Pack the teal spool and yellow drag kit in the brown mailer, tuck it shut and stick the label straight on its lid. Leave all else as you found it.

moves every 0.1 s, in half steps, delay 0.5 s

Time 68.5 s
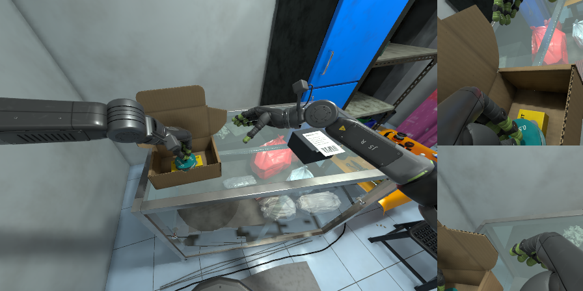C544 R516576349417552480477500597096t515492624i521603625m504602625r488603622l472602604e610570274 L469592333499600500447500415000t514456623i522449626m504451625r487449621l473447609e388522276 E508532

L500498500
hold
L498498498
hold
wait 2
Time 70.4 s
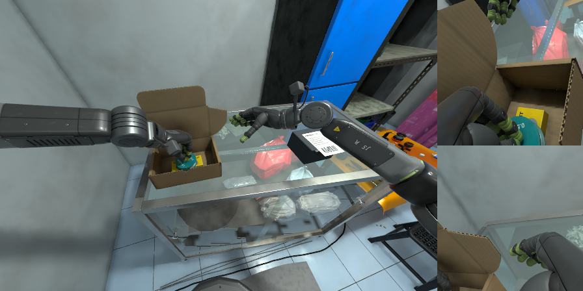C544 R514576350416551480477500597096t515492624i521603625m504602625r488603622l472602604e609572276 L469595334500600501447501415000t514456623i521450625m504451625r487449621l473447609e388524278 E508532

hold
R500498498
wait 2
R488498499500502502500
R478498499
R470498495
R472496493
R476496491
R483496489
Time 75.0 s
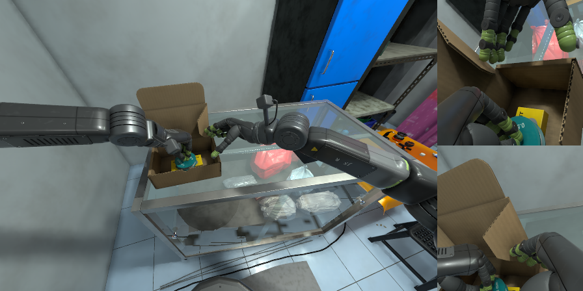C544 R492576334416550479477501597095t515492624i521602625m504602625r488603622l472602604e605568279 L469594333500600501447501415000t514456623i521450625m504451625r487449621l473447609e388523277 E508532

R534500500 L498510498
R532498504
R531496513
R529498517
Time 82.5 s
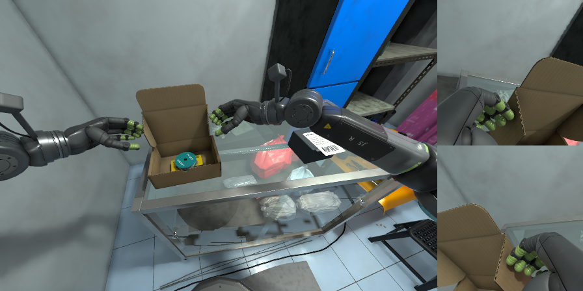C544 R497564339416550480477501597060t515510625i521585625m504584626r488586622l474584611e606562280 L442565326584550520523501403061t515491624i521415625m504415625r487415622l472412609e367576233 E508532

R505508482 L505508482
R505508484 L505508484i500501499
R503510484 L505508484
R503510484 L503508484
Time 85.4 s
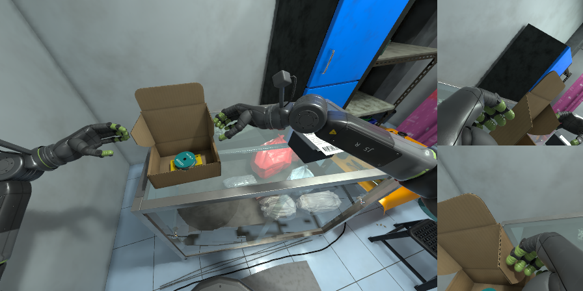C544 R499566337416551480477500597060t515509625i521585626m504584626r488586622l474584611e608563278 L426568326599512491489519403062t515492624i521415626m504415625r487415622l472412609e381604236 E508532

L516480535510524510500
L525484525508518508500
L539488516504510506500
L549492512
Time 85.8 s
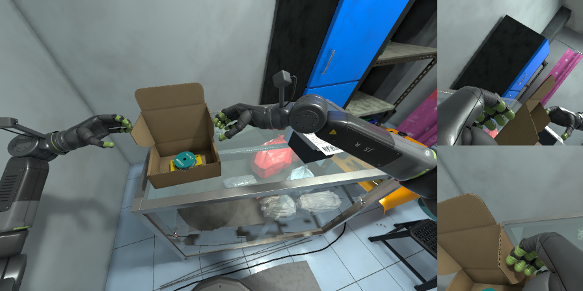C544 R499566337416551480477500597060t515509625i521585626m504584626r488586622l474584611e608563277 L425566333595515473470525408062t515492624i521415626m504415625r487415622l472412609e382600251 E508532

L550496508e515502511
L542496504
L536498500
L532500496
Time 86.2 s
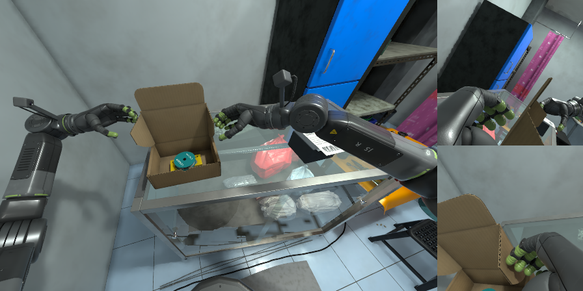C544 R499566336416551480477500597060t515509625i521585626m504584626r488586622l474584611e608563277 L428563339589522459454528416062t515492624i521415626m504415625r487415622l472412609e385592268 E508532

R498500496i500499500 L532500494
R494500496 L530498495
R490498494 L530498495
R488498495 L528498495
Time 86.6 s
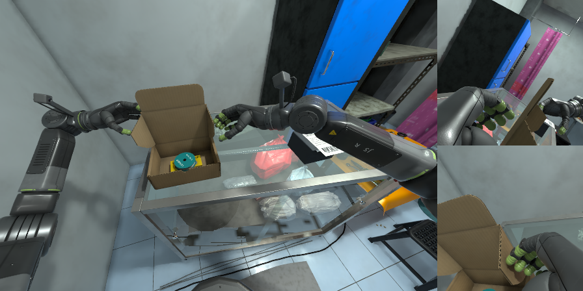C544 R499567337416551480477500597060t515509625i521585626m504584626r488586622l474584611e608563277 L436564342588523459453528416062t515492624i521415626m504415625r487415622l472412609e388593272 E508532

R488498497 L526498495t500499500
R490498496 L524498495502500500500
R494500492i499500500 L518498491506500502500
R497502488 L513498487512500501500t500498501
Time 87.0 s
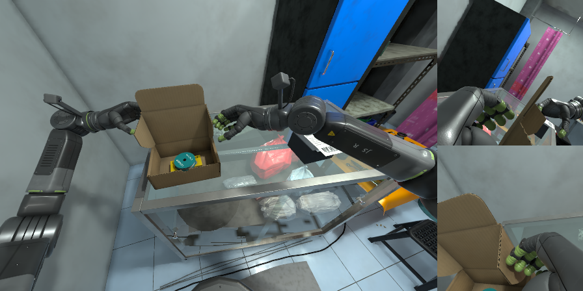C544 R499567336416551480477500597060t515509625i521585625m504584626r488586622l474584611e608563278 L442564342588523459453528416062t515492624i521415626m504415625r487415622l472412609e390595272 E508532

R501504484 L507498482516500503500
R503506484i500501500 L505500480518500503500
R503508484 L505500480520500503500
R503508484i501501499 L505502480520500503500i500499500m500501500r500502500l500502500
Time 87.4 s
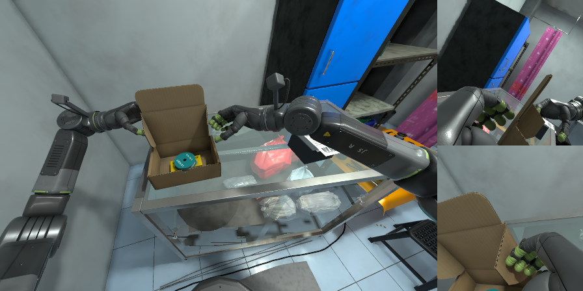C544 R496567336416551480477500597060t515509625i521584625m504584626r488586622l474584611e607563279 L447564342588524459453528416062t515492624i521415626m504415625r487415622l472412609e391596272 E508532

R503508484 L505502480520500503500t500495500i500503500m500502500r500505500l500505500
R501508486 L505502482518500503500
R499506488 L505502488512500501500
Lt499496499i500505499m500502499r500502500l500501500
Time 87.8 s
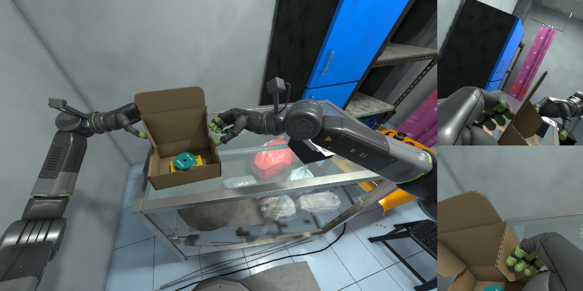C544 R496569334416551480477500597060t515509625i520584625m504584626r488586622l473584611e608563278 L448565339587530462452536420061t515491625i521414626m504415625r487415622l472412609e391597271 E508532

Ri501500501 L502498496502500500500l500501500
R502498498 Lt499496499i500505500m500503500r500502500l500502500
Lt499495499i500506500m500503500r500503500l500504500
Lt499496500r500503500
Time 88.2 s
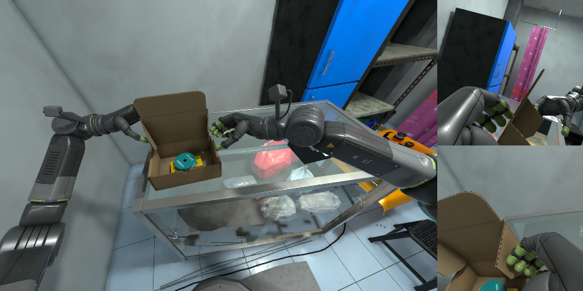C544 R497570331416551481477500597060t515509625i521585624m504584626r488586622l473584611e609564276 L449566336586537466451544425059t516489625i521414626m504417625r487419622l472417609e391599269 E508532

Lt499498500i500505500m500501500
Lt499500500i500504500
R500500496i499500501 L502500494504500502500i500503500m500499500
R500504494 L503502488512498503500t499500500
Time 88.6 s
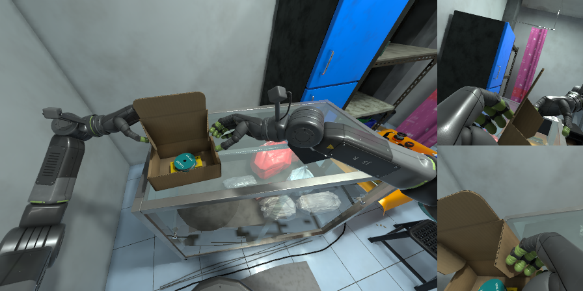C544 R497571331416551480477500597060t515509625i522585625m504584626r488586622l473584611e609565276 L449566336587538467452545425056t516488624i521415625m504419625r487421622l472419609e391600268 E508532

R502508490498500502500i499501500 L505504482516498505500t499500500
R501508488 L505506480518498503500i500503500e491506484
R503508488 L505506480518500503500t499500500
R503508488 L505508482518500503500
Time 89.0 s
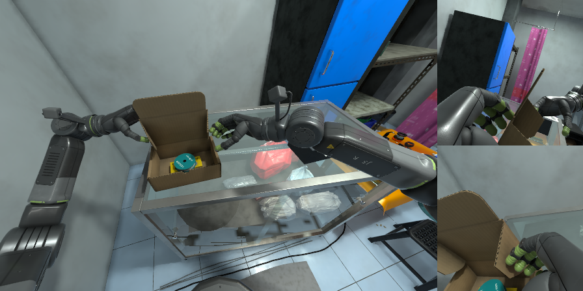C544 R497571331416551480477500597060t515509625i522585625m504584626r488586622l473584611e609565276 L449566336587538467452545425054t515487624i521416625m504421625r487423622l472422609e391600268 E508532

R503510488i501501500 L505508482516500503500i500503500
R501510488 L505510482516500503500
R501510488 L505508482518502503500
R502510490 L505508484518502503500
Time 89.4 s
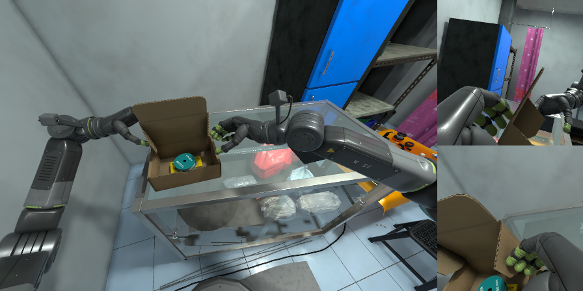C544 R497572329416550480477501597060t515509625i520584626m504584626r488586622l473584611e610566276 L449567334586543473451552429056t515488624i521415625m504420625r487423622l472422609e390601266 E508532

R504510490 L505508484518500503500
R503510488 L505510484516500505500
R503510488 L505510484516500505500
R501512488i501501499 L505512484516500503500
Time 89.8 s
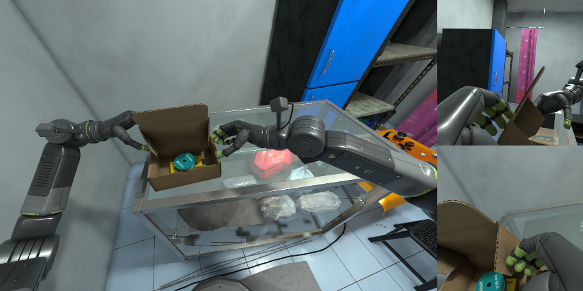C544 R497575327416550480477501597060t515509625i521585626m504584626r488586622l473584610e611567274 L450569331584549478450558436056t515488624i522414625m504420625r487423622l472422609e389602263 E508532

R502510490 L505510486514500501500
Lt501500500
hold
Ri500499501
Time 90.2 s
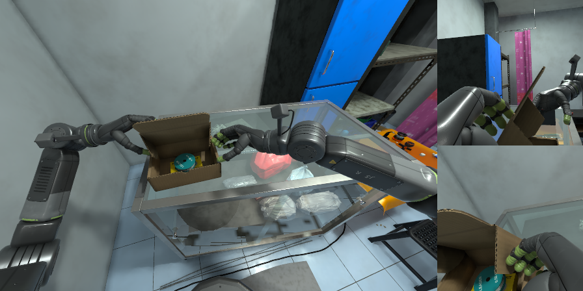C544 R498577326416550480477501597060t515509625i521585626m504584626r488586622l473584610e612568273 L451571328583554484448563443056t515488624i522414625m504420625r487423622l472422609e390605261 E508532

hold
R502496498
R514494501502496498500
R526490505502492496500
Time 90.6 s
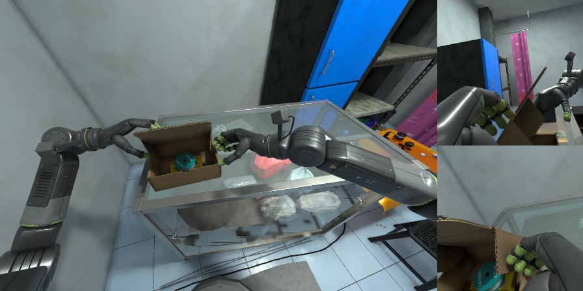C544 R498579324416550480477501597061t515509625i522586625m504584626r488586622l473584610e613569272 L451573327582556488447566447057t515489624i522414625m504420625r487423622l472422609e390607259 E508532

R535488510504486494500
R533484514504482494500 L502498496502500502500
R523480513506480490500e493486512 L504502494504500502500
R510474510505478486500 L504506492508500502500
R502472508507476484500 L503510488512500501500
R500470508509476486500 L503510488516500503500i499503500
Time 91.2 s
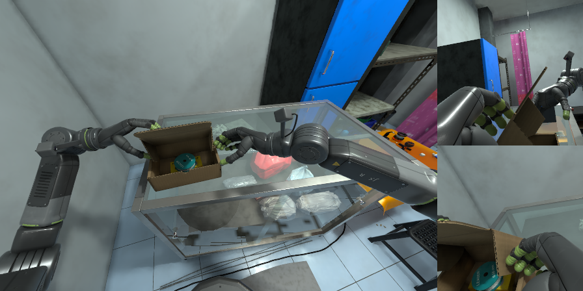C544 R501578325417552478474500597060t515509625i521585626m504584626r488586622l473584610e614568271 L451573327582556488447566447057t515489624i522414625m504420625r487423622l472422609e390607259 E508532

R500472508509478486500 L503512488518500505500
R498472508507478486500 L503512488518500505500
R498476510507478484500 L503512488516500503500
R496478510507478484500 L502510490514500503500t499500500
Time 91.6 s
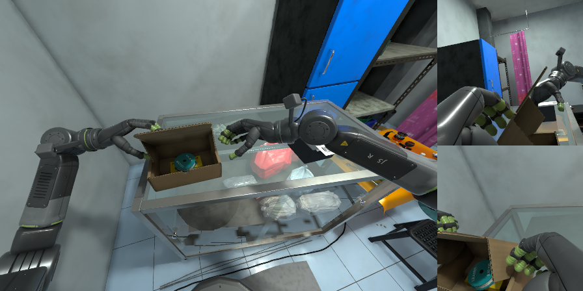C544 R505575328424557470462499593060t515509625i521585626m504584626r488586622l473584610e613566273 L451573326581557489446567449057t516489624i522414625m504420625r487423622l472422609e390607258 E508532

R496482508509478486500 L504508490514500503500
R494486506509478486500 L504508492514500503500
R492490506509476486500 L504506494510500502500
R488494507509476488500
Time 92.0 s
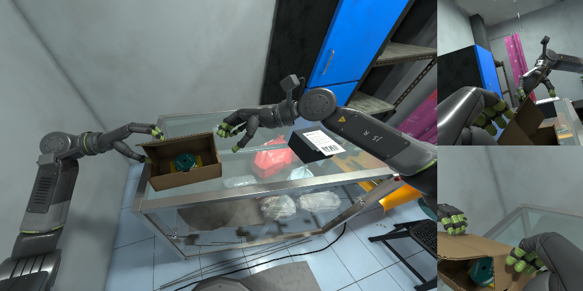C544 R505570329436566462448498585060t515509625i521585626m504584626r488586622l473584610e607562278 L452576324580560496444571457057t516489624i521414625m504420625r487423622l472422609e391609256 E508532

R478498505510476490500
R468498504510476492500
R458496500510474492500e439500531 L502498498
R458498498510476492500e422540534
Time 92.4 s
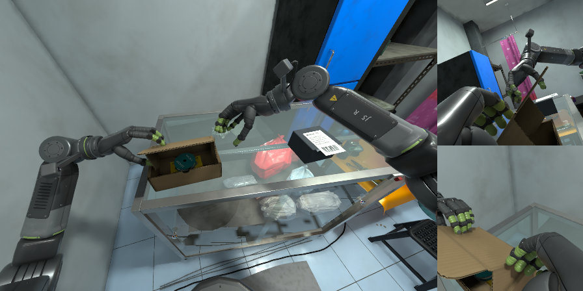C544 R505567331449575458435499576060t515509625i521585626m504584626r488586622l473584610e601558283 L452578323578562502442573464057t515489624i521414625m504420625r487423622l472422609e392611254 E508532

R466506494508484494500e433556525
R476518491504492496500 Lt499499500
R485518489e484526505
R489518486
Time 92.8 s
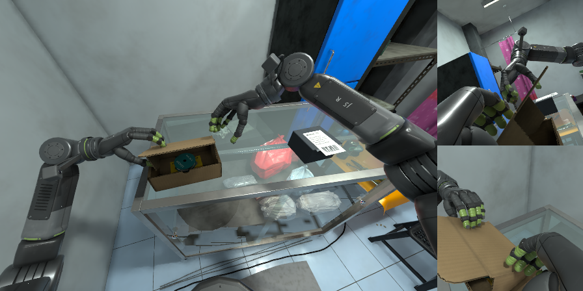C544 R501567332462581455423500564060t515509625i521585626m504584626r488586622l473584610e592555288 L452578323578563503442574465057t515489624i521414625m504420625r487423622l472422609e393612253 E508532

R494512490
hold
hold
Rm500501500
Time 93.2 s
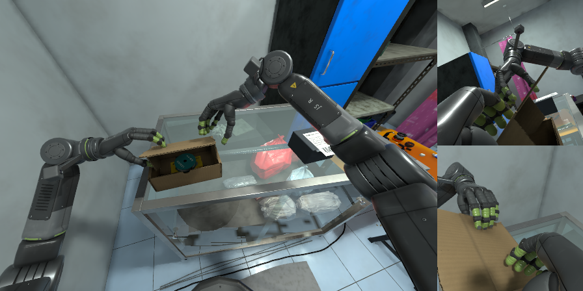C543 R494567334470585456417500556060t515509625i521585626m504584626r488586622l473584610e580561293 L453577327578563501441574467058t515490624i521414625m504420625r487423622l472422609e392610259 E508532

hold
hold
L504500498
hold
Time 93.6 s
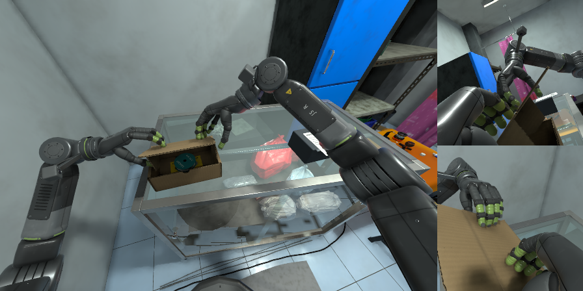C544 R492571330472585456416500554061t515509625i521585626m504585625r488586622l473584610e579565292 L452578323578563503442574465058t515490624i521415625m504420625r487423622l472422609e393611253 E508532

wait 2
L494486498
L482476499
R502498498 L468474496t500499500
Rm500499500 L462482492t500501500i500499500m500496500r500492500l500491500
L465488490502500498500m500495500r500491500l500492500
L475488489502500496500
L485482487502498494500l500498500
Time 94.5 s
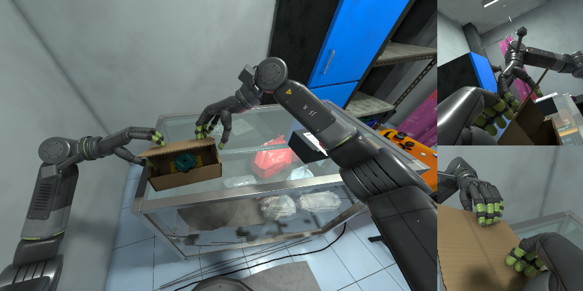C544 R492571330472585456416500554061t515509625i521585626m504586625r488586622l473584610e579565292 L451577323578563503442574465057t515490624i521416625m504420625r487423622l472422609e393611253 E508532

Rm500498500 L489474487502498490500l500499500
L493466484502498490500
L497458484501498488500
Rm500498500 L501450482501496488500
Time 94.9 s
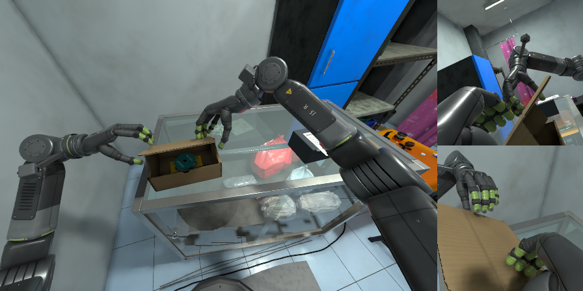C544 R492571330471585456416500554061t515509625i521585626m504586625r488586622l473585610e579565292 L444574321578562504443574466059t515490624i521416625m504416625r487416622l472414609e390609253 E508532

L503448484501496488500
L501464488
L502484494
hold
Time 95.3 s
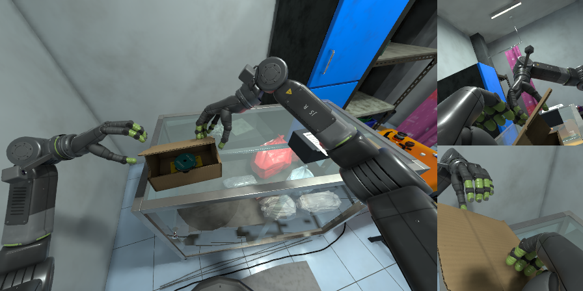C544 R492571330471585456416500554061t515509625i521585626m504585625r488586622l473585610e579565292 L442569319582557505448578466060t515491624i521416625m504415625r487415622l472413609e390610251 E508532

hold
L500494498500498498500t500505500i500494500m500495500r500495500l501498500
L500490498498494494500t500511500i500489500m500489500r500489500l500493498e495500488
L498484498494488492500t500516500i500485500m500485500r500485500l500489496
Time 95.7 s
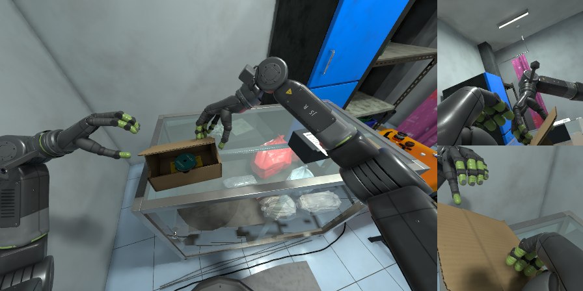C544 R492571330471585456416500554061t515509625i521585626m504585625r488586622l473585610e579565292 L443561316585552508454582466060t515491624i521416625m504415625r487415622l472413609e390610251 E508532

L496480498492484490500t501517499i500488500m500484501r500485500l500490496
L496478496491480488500m500489500r500489500l500492496
L496476498489478485500i500494499l499493496
Rm500498501 L498474498489478485500
L500474498489478485500
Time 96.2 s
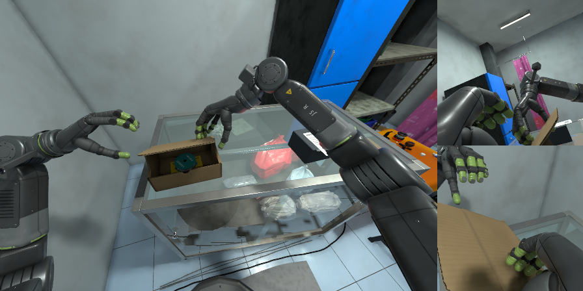C544 R492571330471585456416500554061t515509625i521585626m504585625r488586622l473585610e579565292 L443560317586550509456582465071t515496624i521410625m504410625r487409622l473409609e390610251 E508532

L500476496487478487500
L502476494487478487500
L502476494489476487500
Rm499499500 L504476496489478485500
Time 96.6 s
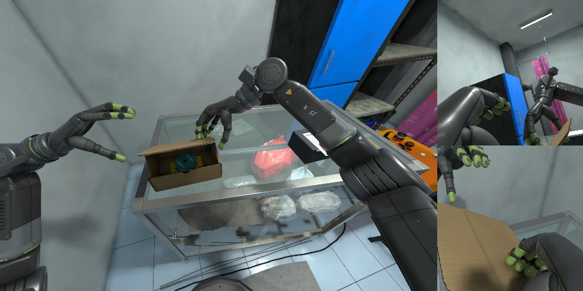C544 R492571330471585456416500554061t515509625i521585626m504585625r488586622l473585610e579566292 L442556317588543517468583454096t516512623i521397625m504394625r487393622l473400605e390612246 E508532

L508474496491482488500
L518472499494488492500
Rm500499500l499503499 L544470504
Rm500499499 L571470509
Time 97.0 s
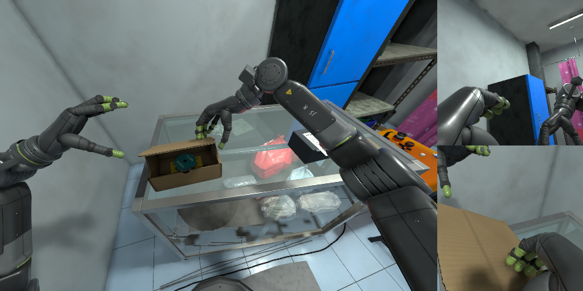C544 R492571330471585456416500554060t515509625i521585626m504585626r488586622l473585610e579566292 L441551317589536528485582444096t515512623i521394624m504394625r487393622l473399604e389612240 E508532

L582476508
L582484508
L578494504
L574502504
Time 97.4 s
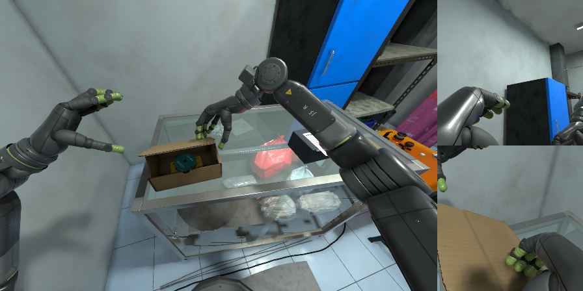C544 R492571330471585456416500554060t515509625i521585626m504585626r488586622l473585610e579566292 L442546318588530537499579438096t516512623i521394624m504394625r487393622l473399604e386610236 E508532

L564508505
L554510505
L540510502
L530508501
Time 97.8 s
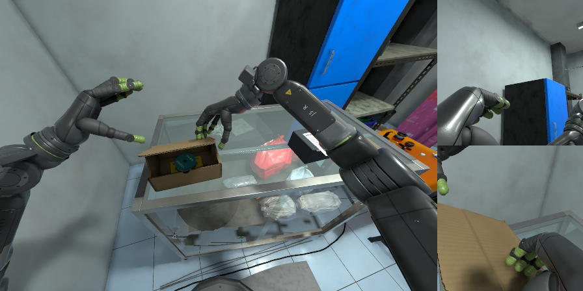C544 R492572330472585456416500554060t515509625i521585626m504585625r488586622l473584611e579566292 L457542321588530537499578438096t516512623i521394624m504394625r487393622l473399604e379600242 E508532

L516504499
Rm500499501 L508500498
hold
hold
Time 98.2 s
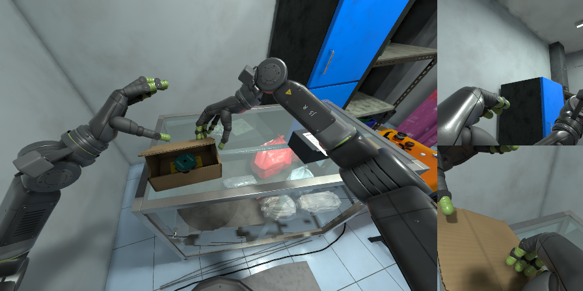C544 R492571330472585456416500554060t515509625i521585626m504585625r488586622l473584611e579565292 L470544323588530538500579438096t516512623i521394624m504394625r487393622l473399604e384602253 E508532

hold
hold
hold
hold
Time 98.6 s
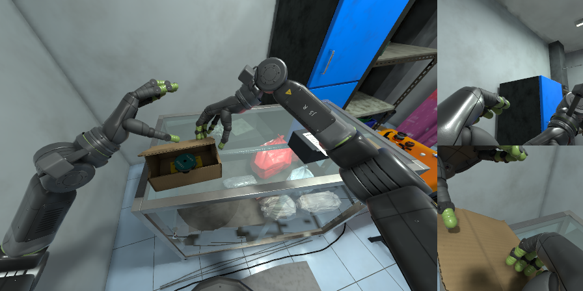C544 R492571330472585456416500554060t515509625i521585626m504585625r488586622l473584611e579565292 L473545323588530538500579438096t516512623i521394624m504394625r487393622l473399604e386604255 E508532

Rm500500499
hold
hold
hold
Rm500500501
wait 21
Rm499500500
hold
hold
hold
hold
hold
hold
Rm501500501
hold
hold
hold
Rm500499500
hold
hold
hold
Rm500499499
hold
Rm499499499
hold
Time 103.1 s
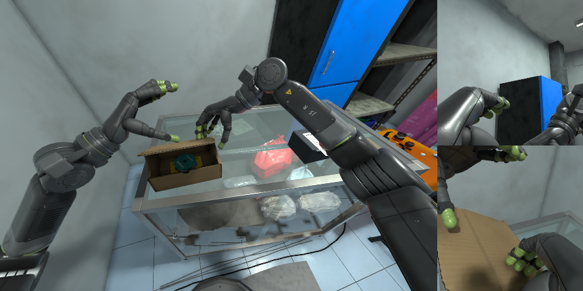C544 R492571330472585456416500554061t515509625i521585626m504585625r488586622l473584611e579565292 L473545323588530538500579438096t516512623i521394624m504394625r487393622l473399604e386604255 E508532

hold
hold
hold
Rm500498501
hold
hold
hold
hold
Rm501499500
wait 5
Rm499499500
hold
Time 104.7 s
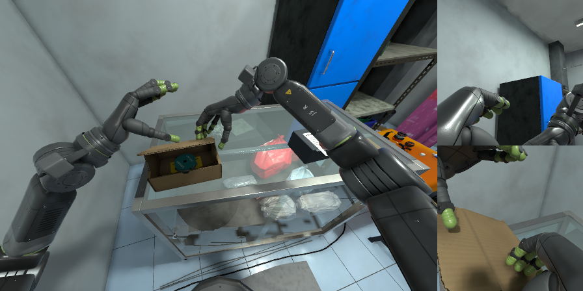C544 R492571330472585456416500554060t515509625i521585626m505585625r488586622l473584611e579565292 L473545323588530538500579438096t516512623i521394624m504394625r487393622l473399604e386604255 E508532

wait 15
Rm500499500
Rm500499499
hold
hold
hold
hold
hold
Rm499499501
hold
hold
hold
hold
hold
hold
Rm501500500
hold
hold
hold
hold
hold
hold
hold
Rm499499501
hold
hold
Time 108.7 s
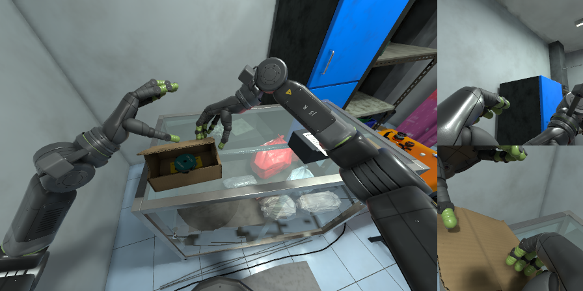C544 R492571330471585456416500554060t515509625i521585626m504585626r488586622l473584611e579565292 L473545323588530538500579438096t516512623i521394624m504394625r487393622l473399604e386604255 E508532

hold
hold
Rm500500499
hold
hold
hold
hold
hold
hold
Rm500499501
hold
hold
hold
hold
hold
hold
Rm500499500
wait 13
Rm500499500
hold
Rm500499499
hold
hold
hold
hold
hold
Rm500499501
hold
hold
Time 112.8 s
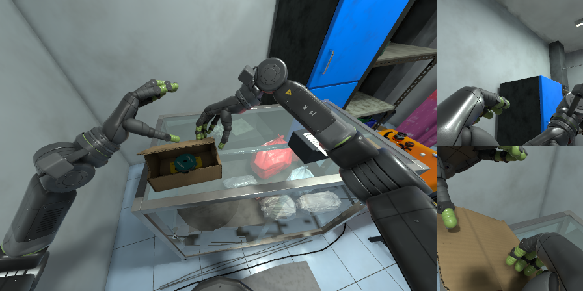C544 R492571330472585456416500554060t515509625i521585626m504585625r488586622l473585610e579565292 L473545323588530538500579438096t516512623i521394624m504394625r487393622l473399604e386604255 E508532

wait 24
Rt500493500i500506500m499506500r500506500l500507498 L512498497
Rt500488500i500512500m499514500r500511500l500510497 L524500497
Rt500484500i500516500m499521499r500513500l500513495 L528506493
Rt500484498i500515498m500524497r500512500l499513494 L523512489
R504494498500502500500m501511499r500508500l499510495 L515518483
R506490498502506500500m501501501r500507500l499507496 L507522482t499501500
R510488502502512500500m501495502 L505524482
R512488503502514500500 L505524482t499502499
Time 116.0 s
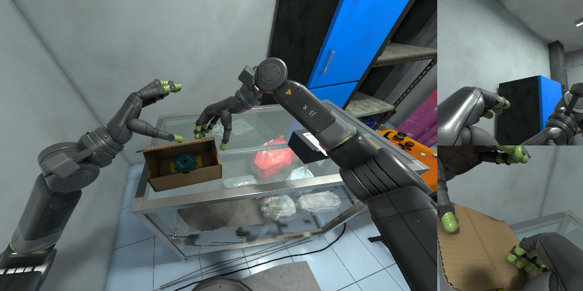C544 R492572330472585456416500554079t515501625i522594626m503595626r488594622l473592608e579565292 L476545324588530538500579438096t515512623i521394624m504394625r487393622l473399604e388605257 E508532

R512492505500518498500i500504499 L505526484
R511494512500520498500 L505528486t499503499
R505498516502518500500 L505528486
R503504524502516500500 L503528486
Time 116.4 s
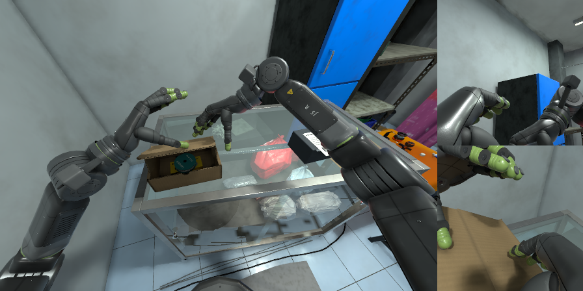C544 R493571330471585457417500556096t515488623i521602625m504609625r487606622l473601604e580565292 L478549321588530538500579438096t516510624i521394624m504394625r487393622l473399604e391609255 E508532

R500518532502516498500 L503530486
R496528540502516498500 L503530488t499503498
R494536540502514498500 L504530490
R496540536502514500500 L504530490
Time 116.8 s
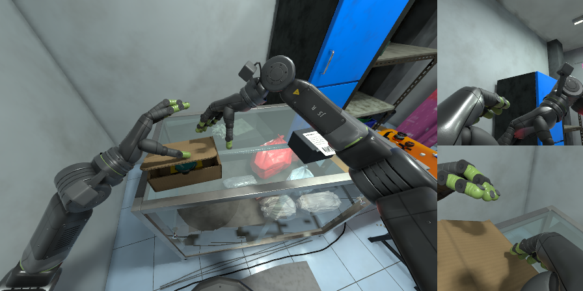C544 R494570333466586461425501566096t515487623i521605624m504606626r487607622l473601604e583564291 L479555318588530538500579438096t515511623i521394624m504394625r487393622l473399604e392612249 E508532

R497542526502512500500 L503530488t498503499
R499544516 L503530488t498502499
R498544506 L504528492t500501500
R496548502500502500500 L504524494t501499500
